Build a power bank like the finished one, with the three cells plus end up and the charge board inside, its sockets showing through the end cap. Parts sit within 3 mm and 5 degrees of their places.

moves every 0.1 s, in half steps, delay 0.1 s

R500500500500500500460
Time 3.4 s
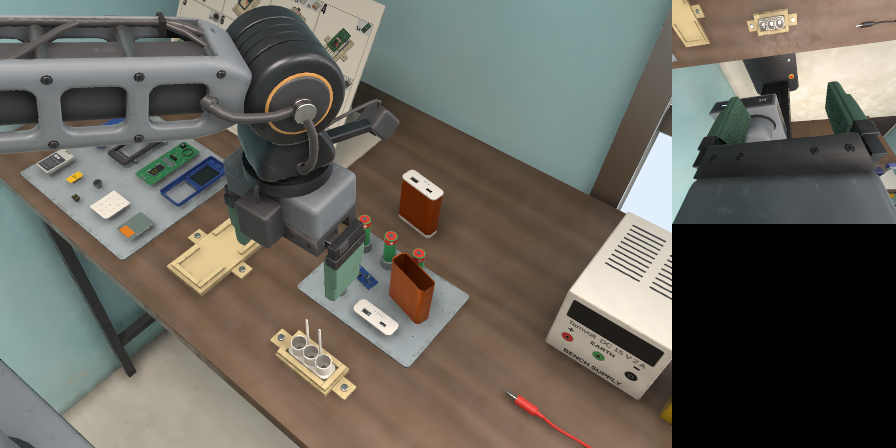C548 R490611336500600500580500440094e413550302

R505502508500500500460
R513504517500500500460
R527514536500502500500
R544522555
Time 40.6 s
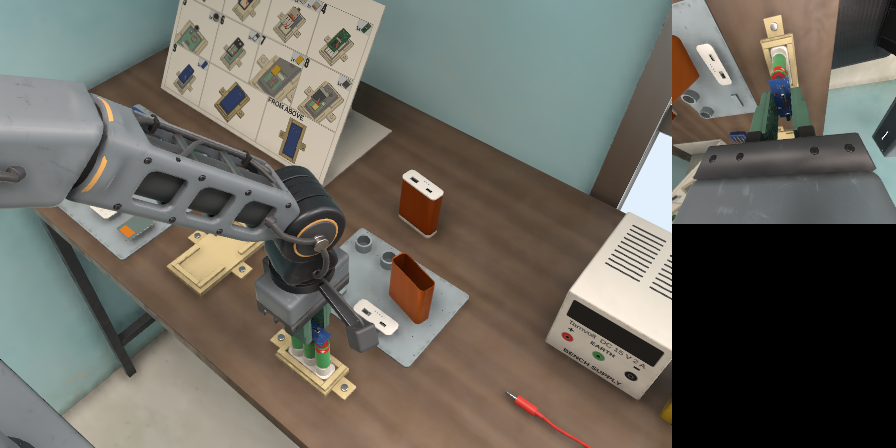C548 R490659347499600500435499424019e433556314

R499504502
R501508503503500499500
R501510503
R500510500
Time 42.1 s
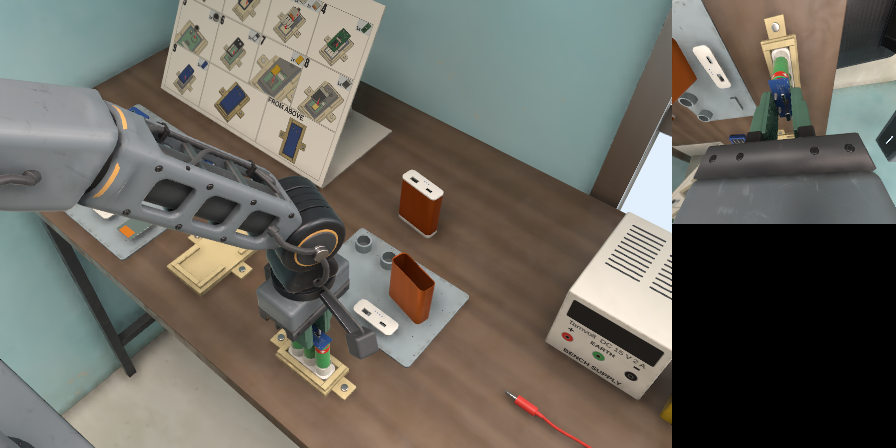C548 R490663348500600501435501424019e434557315

R500500500
hold
hold
hold
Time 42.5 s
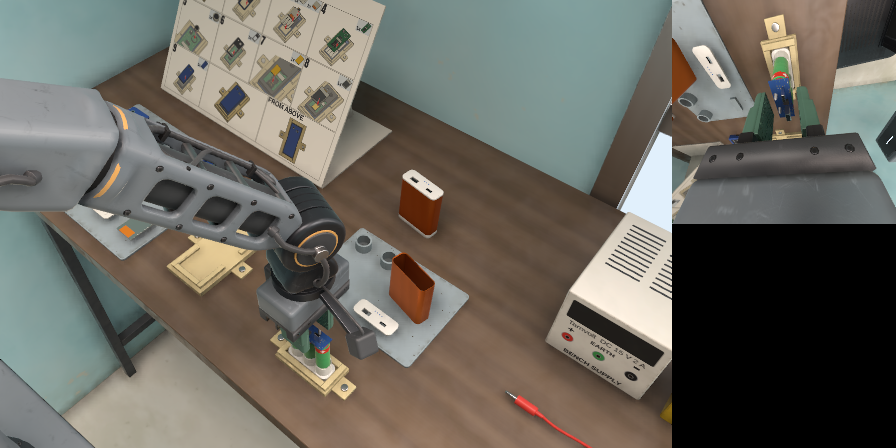C548 R490663348500600501435501424031e434557315

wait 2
R501486503
R502470504500500500507
R511446509
R523432516500504500500
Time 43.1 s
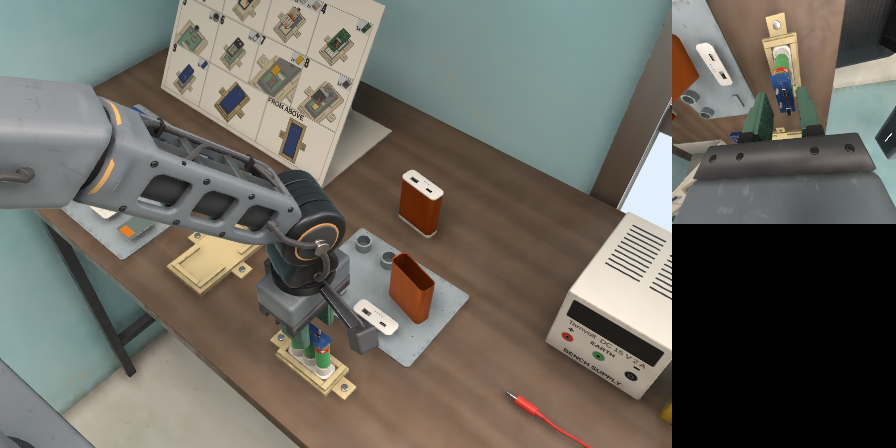C548 R490658348500600501435501424031e432556314

R547438531499510502500
R569456545499516502500
R583484556498518499500
R585506560498520499500
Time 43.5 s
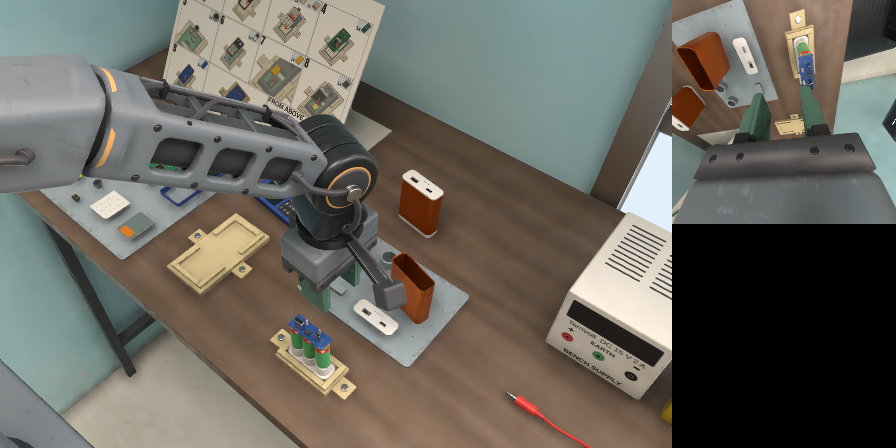C548 R499647354499600501430500429038e435558316

R585524560500520500500
R583536556500518500500
R565544543501514498500
R542546528501508498500
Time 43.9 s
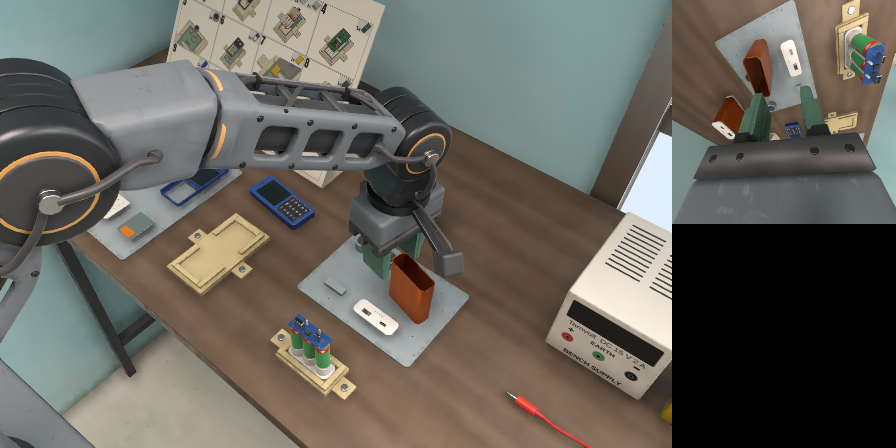C548 R519652368499600499420499441038e453574327

R520538513501504498500
R508528502
R501514498
R498506499
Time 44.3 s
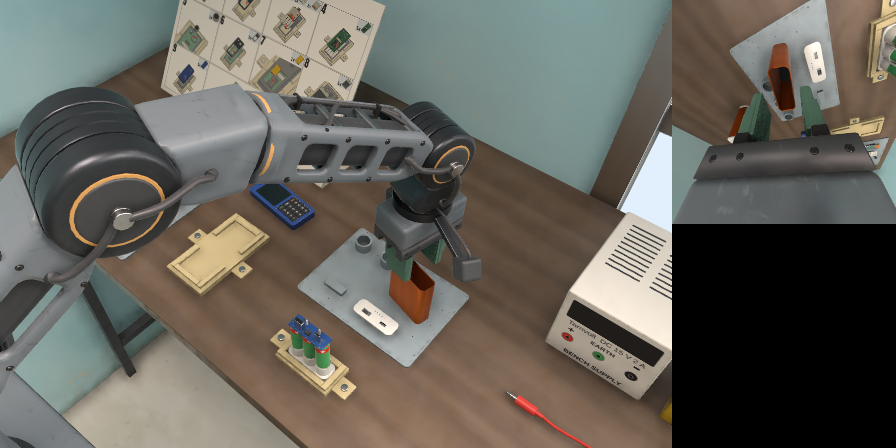C548 R523659370500600500418500443038e456578329

hold
hold
R502508501
R503518499
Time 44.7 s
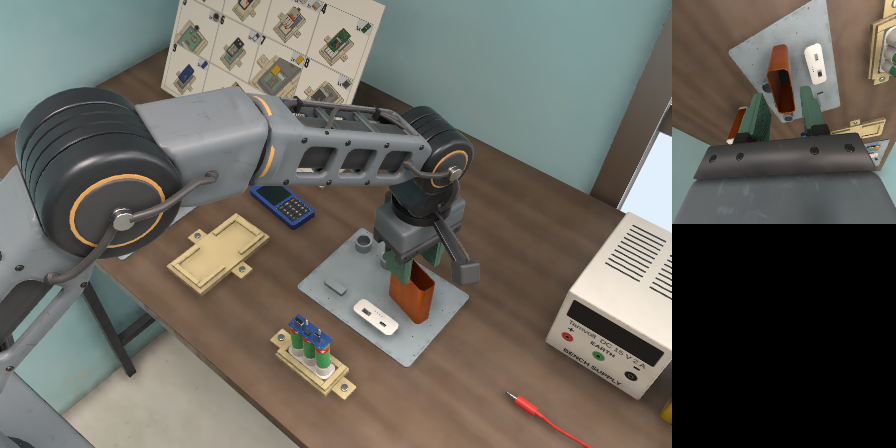C548 R523660370500600500418500443038e456578329

R503528499
R501530498
R500526500
R503518499
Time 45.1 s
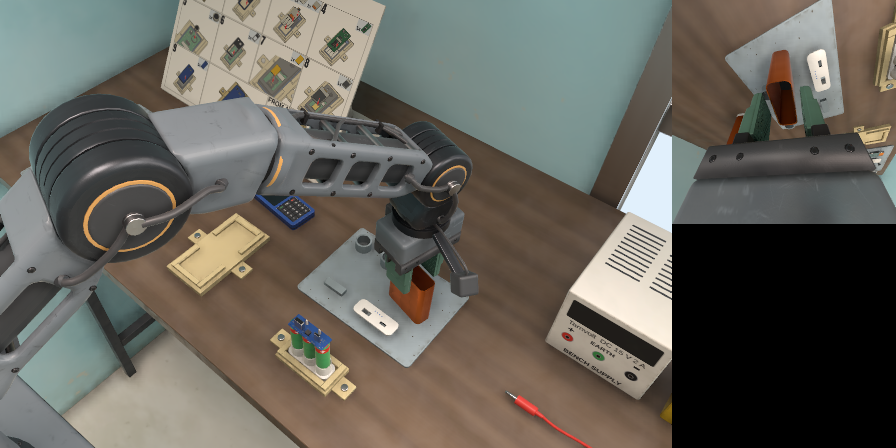C548 R524666370500600500418500443038e458580330

R503508499
hold
hold
R500500500500500500480
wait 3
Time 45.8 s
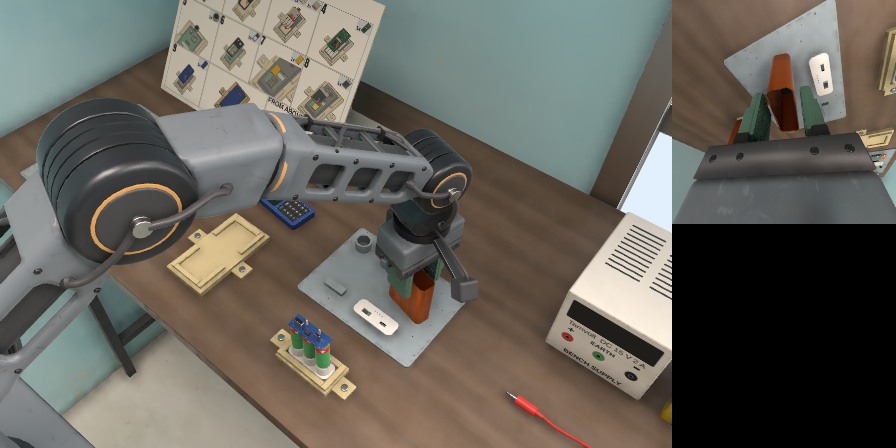C548 R524667370500600500418500443038e458581330

hold
hold
hold
hold
R498496499500500500493
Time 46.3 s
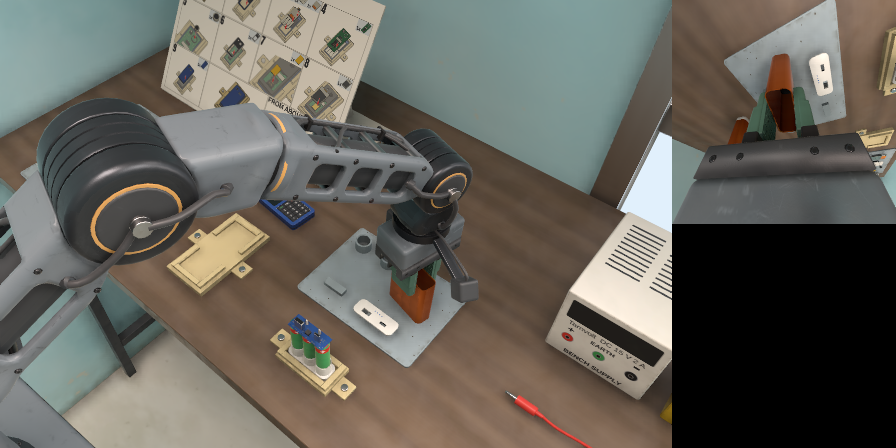C548 R524667370500600500418500443024e458581330

R498490499500500500504
R501480498
R501470498
R501468498
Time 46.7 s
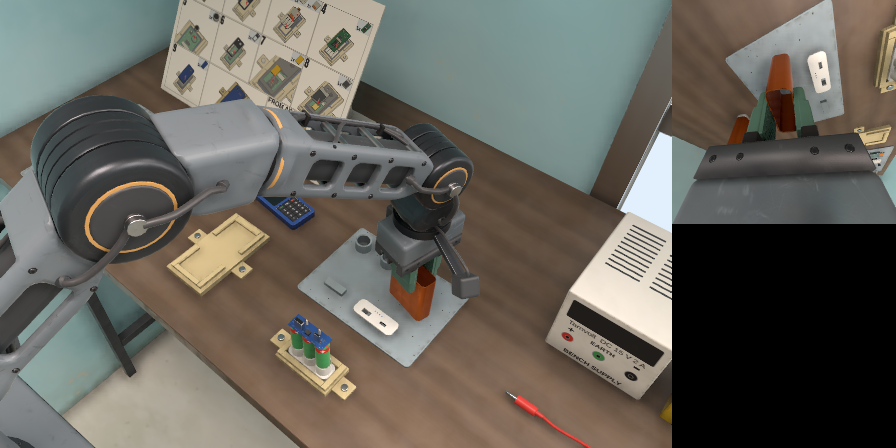C548 R524664369500600500418500443024e458580330

R500478500
R502488501
hold
R500498500
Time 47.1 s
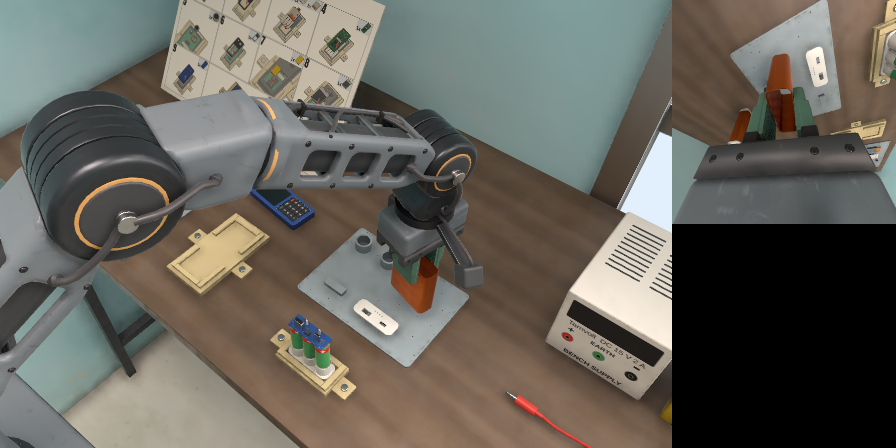C548 R524660369500600500418500443024e457578329

hold
hold
R498488499
R497476498
R487456490500498500500
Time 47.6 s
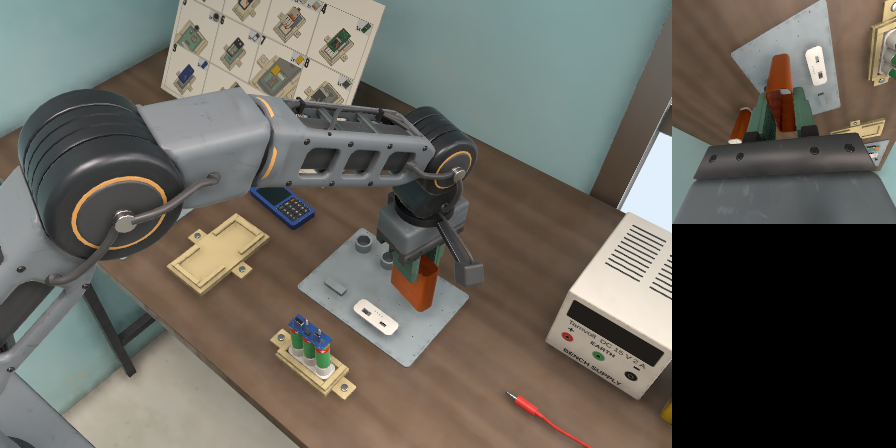C548 R524657369500600500418500443024e456577329

R474442481502494501500
R454434472502490501500
R439438462500488500500
R430446454499486502500
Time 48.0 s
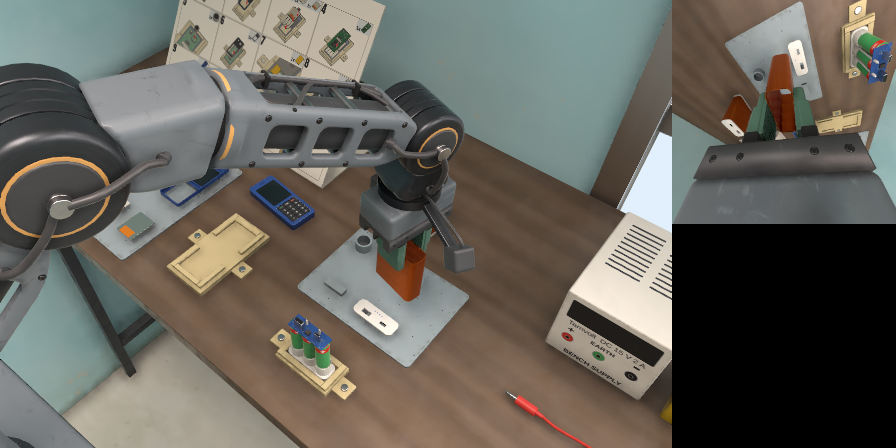C548 R515644364500600501422501438024e446566322

R425456449499484502500
R422468447499484502500
R419480448500484500500
R431496452500484500500
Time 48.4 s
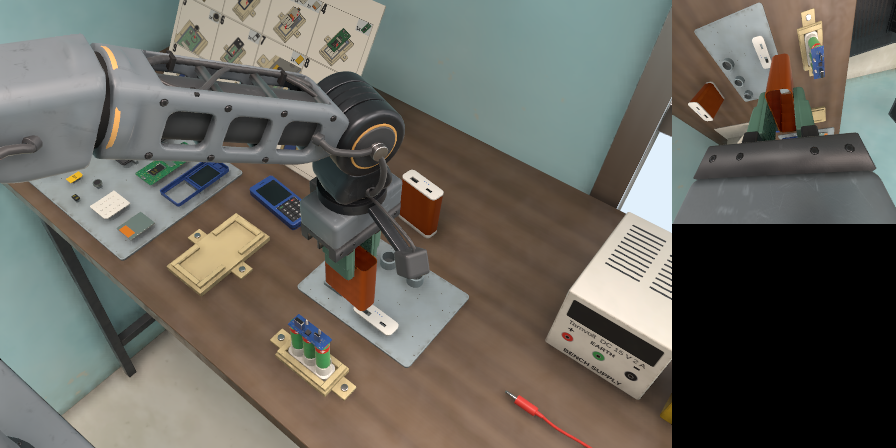C548 R501637354500600501429501430024e435557315

R449510461499488502500
R470520477499492502500
R486526489
R496524495
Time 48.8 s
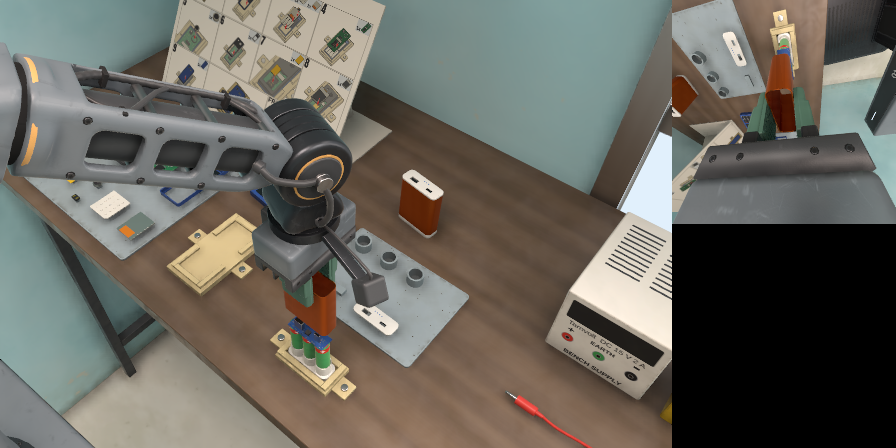C548 R491641347500600501435501424024e425553309

R501516498
R501508498
hold
R500500500
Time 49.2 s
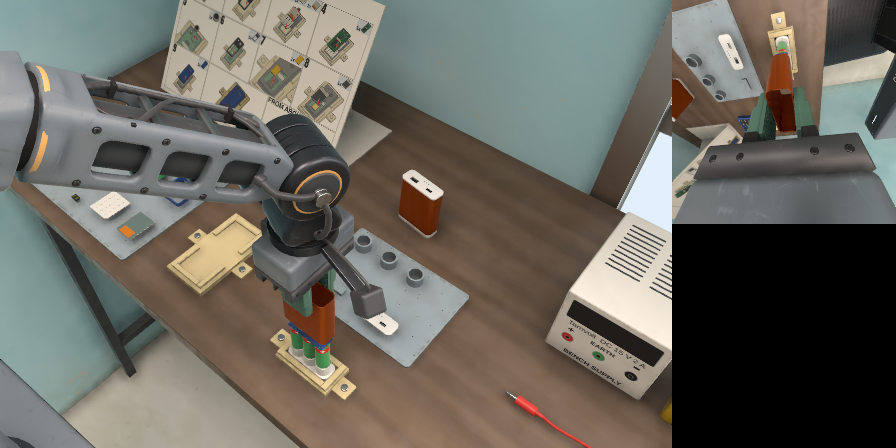C548 R491643347500600501435500424024e426553310

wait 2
R500504500
R500508500
R500516500
R500522500
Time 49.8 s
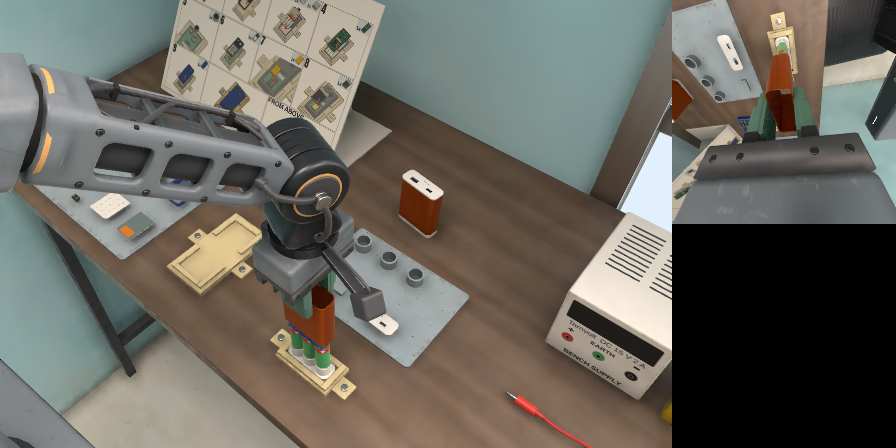C548 R491644347500600501435500424024e426553310

R500520500
R500514500
R500510500
R500508500
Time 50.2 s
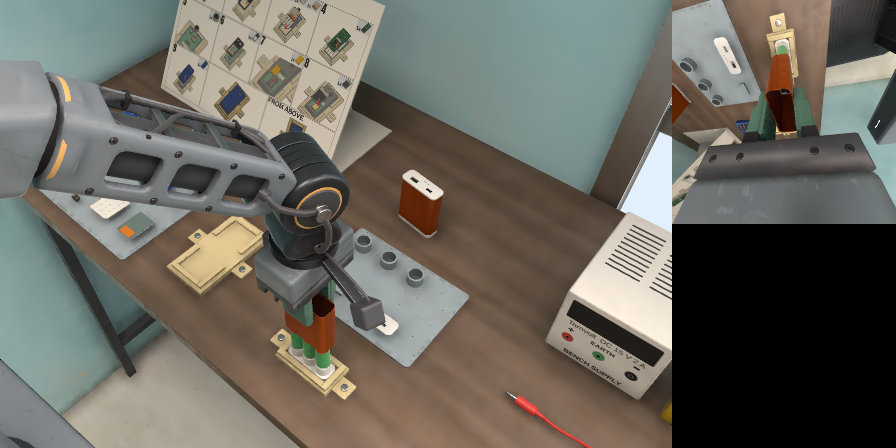C548 R491648347500600501435500424024e428554311

hold
hold
hold
R498502499
R497508498
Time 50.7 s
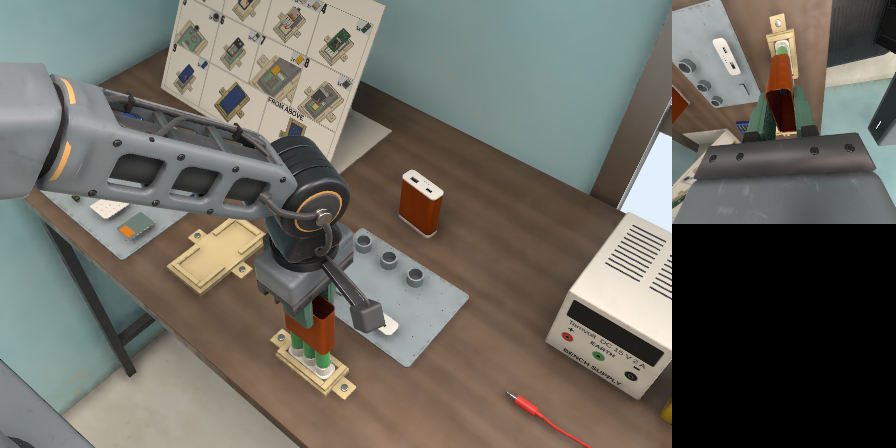C548 R491649347500600501435500424024e428554311

R498522499
R502536501
R502542501
R500538500
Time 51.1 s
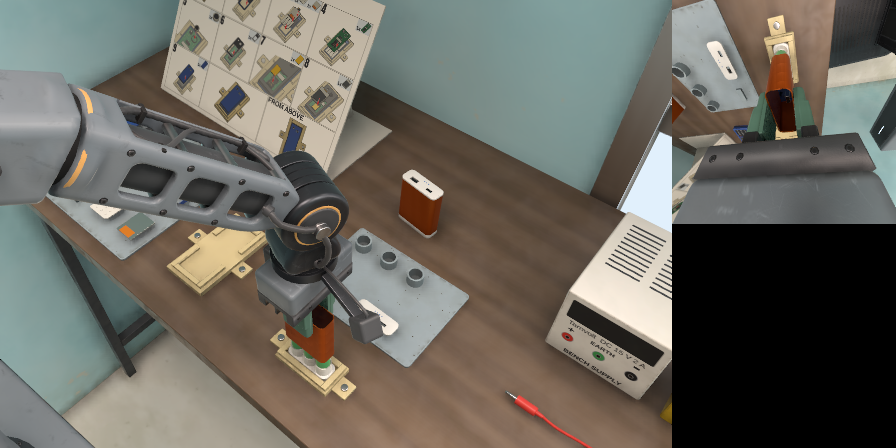C548 R491655347500600501435500424024e430555312

R501528498
R501518498
R502510501
R499508502
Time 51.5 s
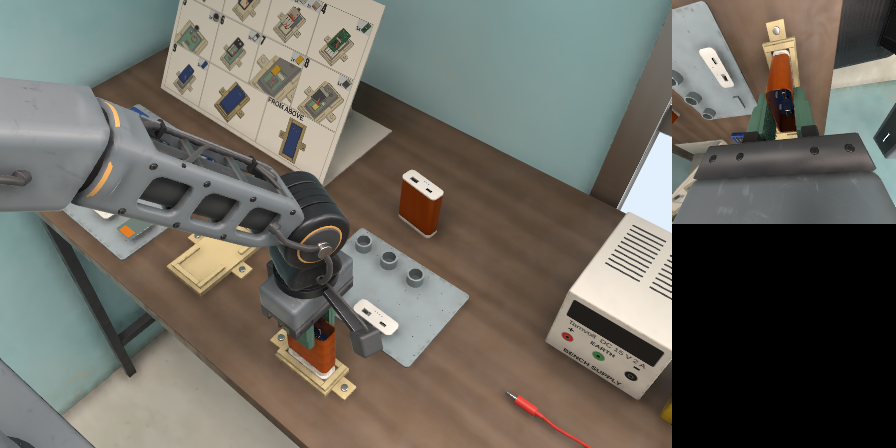C548 R491660347500600501435501424024e434557314

hold
hold
hold
hold
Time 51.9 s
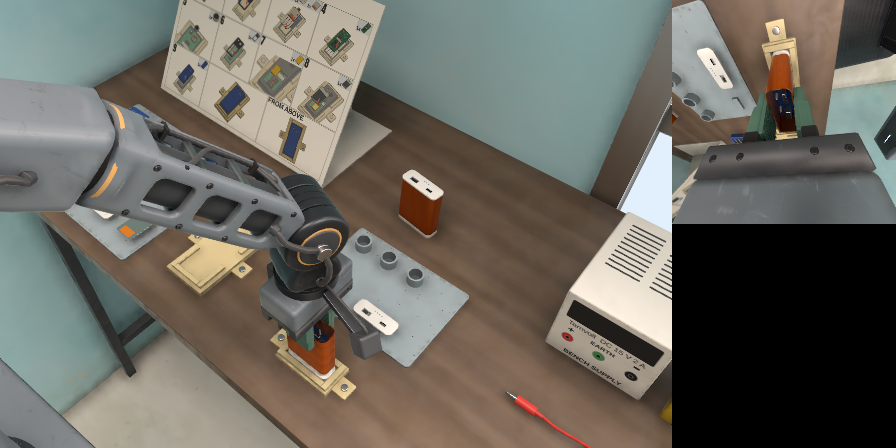C548 R491661347500600501435500424024e434557314

hold
R500508500
R500516500
R500516500
R500510500500500500514
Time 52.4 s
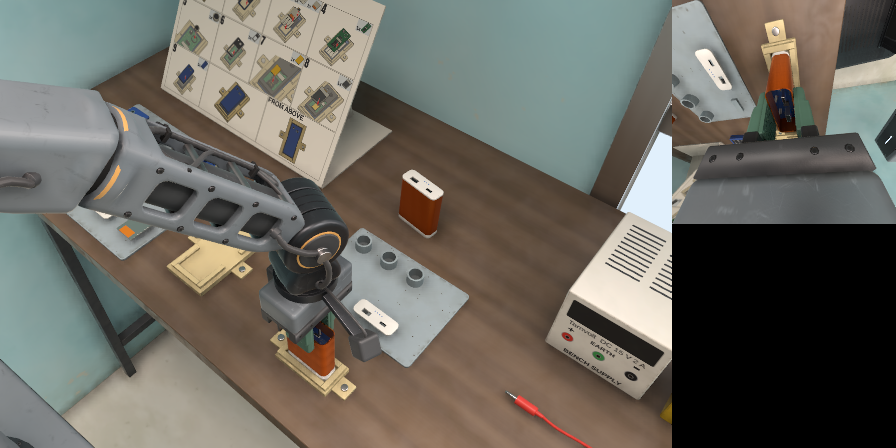C548 R491663347500600501435500424024e435558315

R500506500500500500513
R499502502
hold
hold
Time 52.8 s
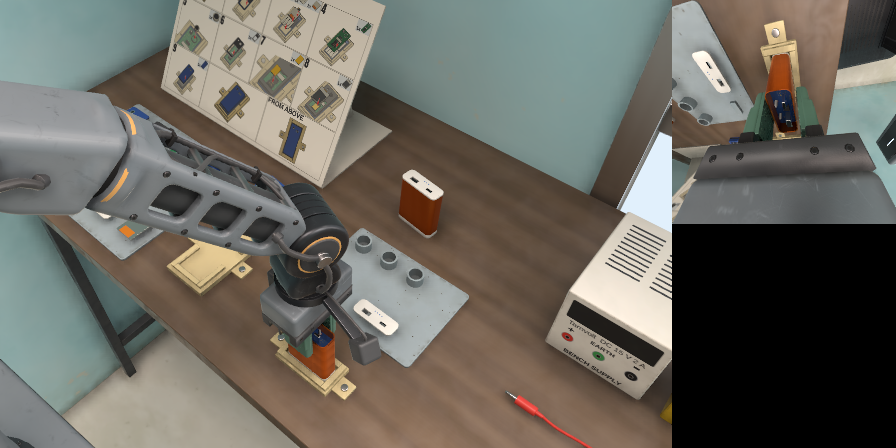C548 R491664347500600501435500424035e436558315

hold
hold
hold
R500488500
R500476500
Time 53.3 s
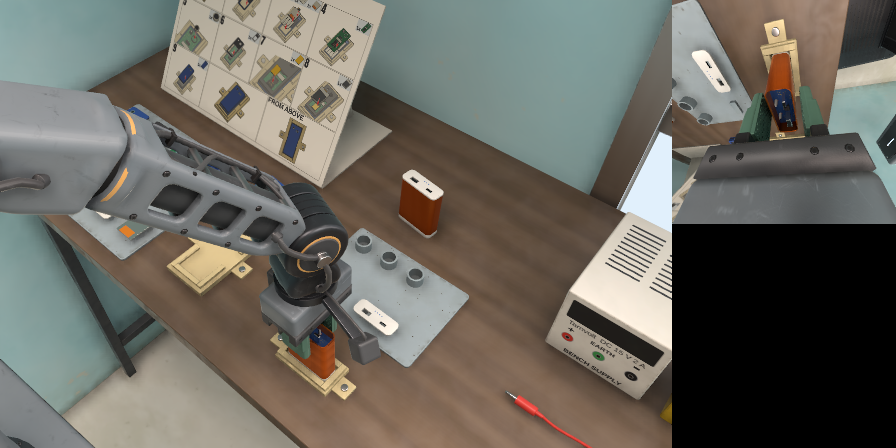C548 R490664347500600501435500424037e436558315

R503464502
R510458506
R531466522
R550484538500502500500
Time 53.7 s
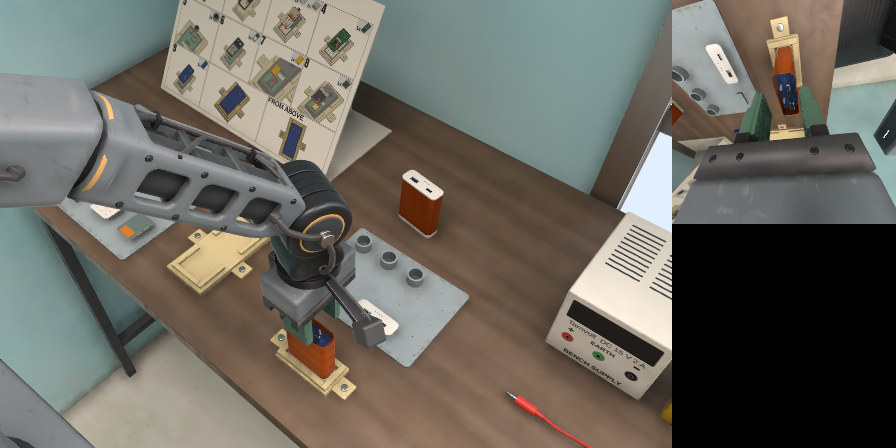C548 R493655349500600501435501424037e434557314

R564508549
R567526551500502500500
R560544547498502499500
R549558539498502499500
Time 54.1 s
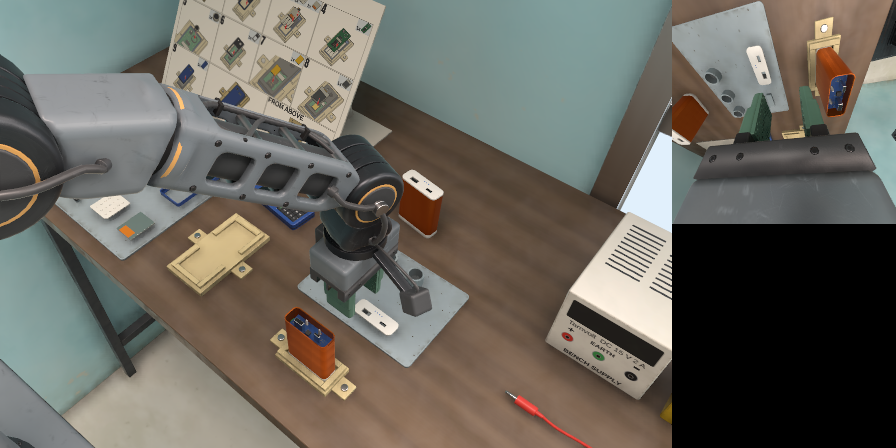C548 R506659358500600501433500425037e442563320

R529560525500502500500
R514552511
R507536504
R503522502
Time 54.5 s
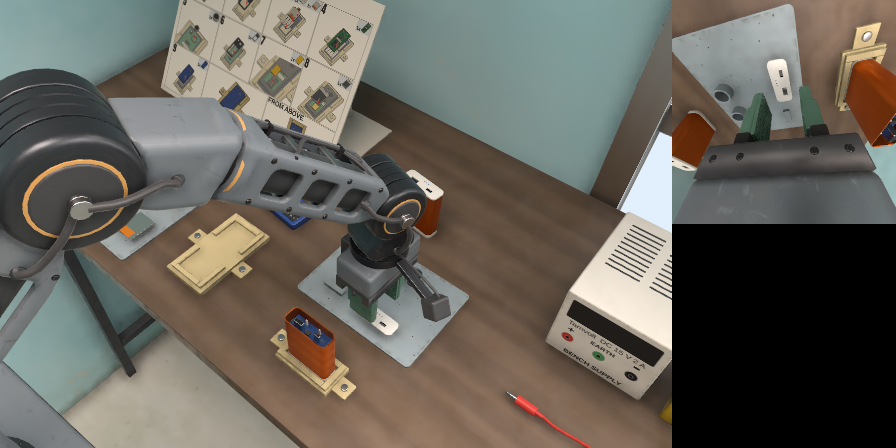C548 R511670363499600500433499426037e451572326

R502510501
hold
hold
R502510501
R504520500
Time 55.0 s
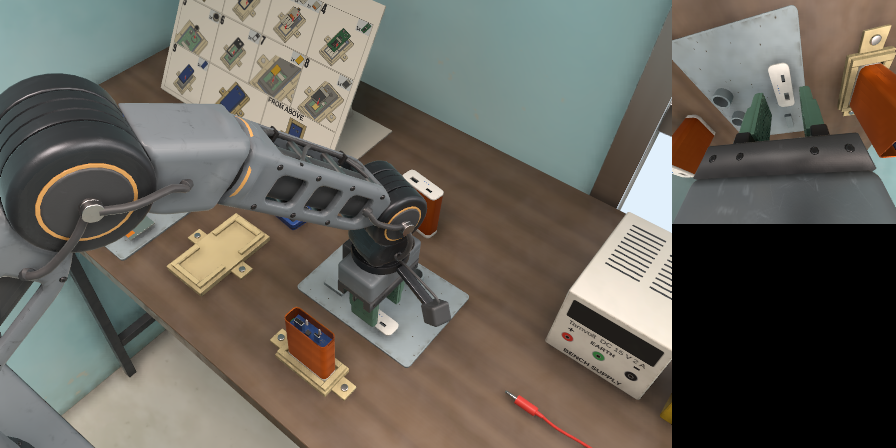C548 R512672363500600500433500426037e453573327

R504528500
R502530501
R501526503
R499518502
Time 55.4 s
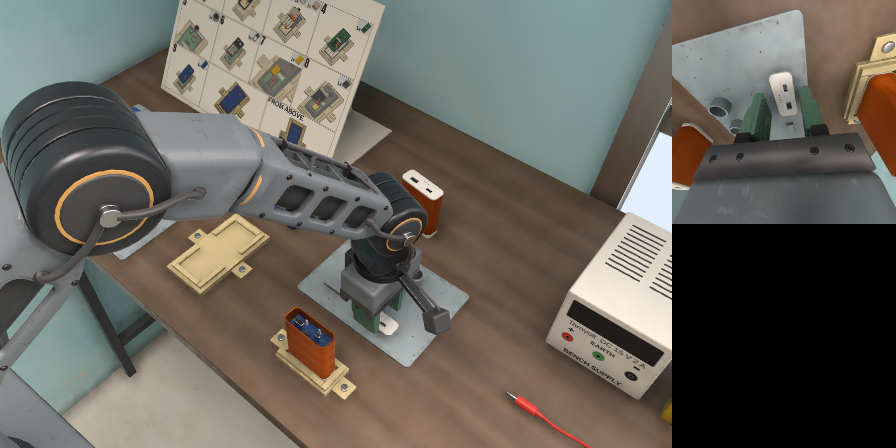C548 R512677363500600500433500426037e455576328

hold
hold
R500500500
R500500500500500500477
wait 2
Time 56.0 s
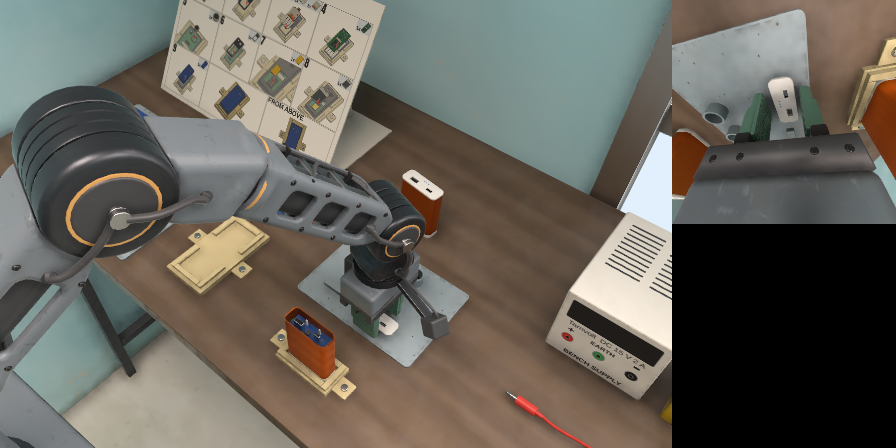C548 R512680363500600500433500426037e456577329

hold
hold
hold
hold
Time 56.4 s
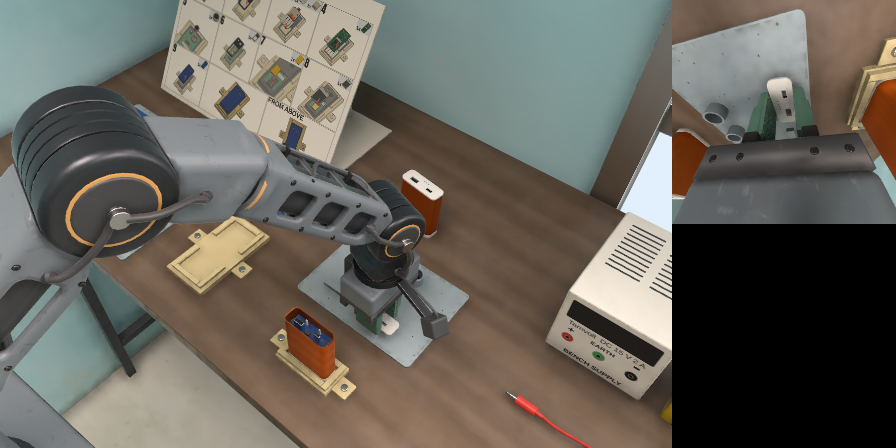C548 R512680363500600500433500426024e456577329

hold
R500496500
R502490501
R500480500
R498470499
